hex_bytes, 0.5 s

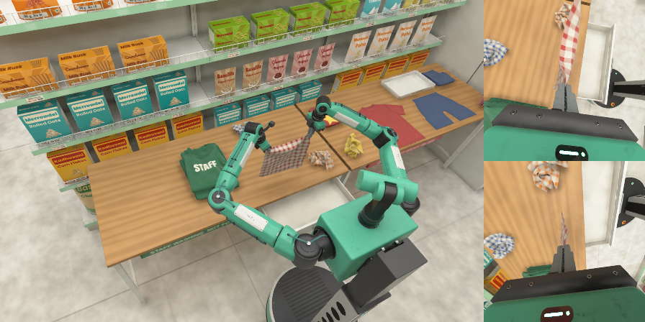R 424 1212 1186, -13 99 -6, 43 0 -90, 2. L 187 1213 1072, 43 88 21, 43 0 -90, 2. Base. Camera 2359, 3 77 63, 100 -4 0

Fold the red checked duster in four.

87DA4B92A81F80F7F3FFF797A428EB800800800F77800800800
